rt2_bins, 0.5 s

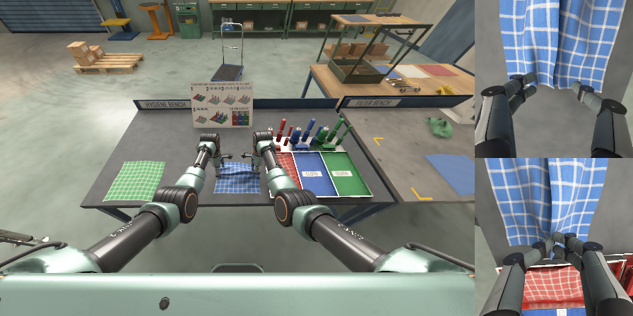R 600 -95 64, 0 5 -100, 100 -1 0, 0, tips 0 -9 145, 12 5 145, -12 5 144. L 602 92 51, -1 -10 -100, -100 1 1, 55, tips 0 37 145, 12 -35 147, -12 -36 146. Base. Head 0 52. Camera 130 0 774, 61 0 -79, 0 -100 0

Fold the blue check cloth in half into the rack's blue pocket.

0 128 129 146 132 128 128 255 128 128 128 128 128 128 128 128 128 127 125 136 115 127 128 142 128 128 128 128 128 128 128 128 128 128 128 128 128 128
